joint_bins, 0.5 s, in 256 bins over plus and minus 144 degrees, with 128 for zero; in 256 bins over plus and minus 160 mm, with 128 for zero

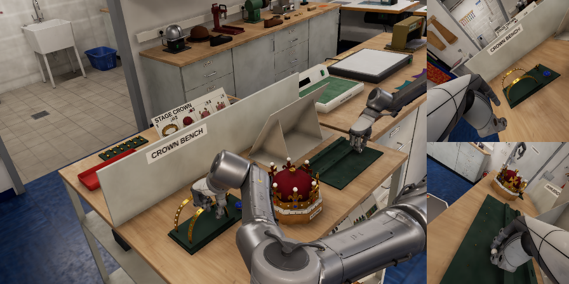R joints 77 78 -123 79 -10 47 65, 578 -431 889, 0 0 -100, 22 98 0, 3, tips 17 40 134, 27 63 136, 6 54 133, -11 45 63. L joints 46 99 -47 129 67 -57 56, 569 423 1101, 0 0 -100, -100 0 0, 16, tips 15 -28 134, 17 -73 135, 7 -47 80, -11 -44 71. Torso joints 754. Base. Camera -81 898 1797, 68 -53 -50, -66 -74 -11

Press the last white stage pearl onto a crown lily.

136 132 126 144 123 114 145 0 129 131 127 127 125 127 128 126 128 128 129 127 128 128 128 128 128 128 128 39 128 128 128 128 128 128 128 128 128 128 128 128 128 128 128 128
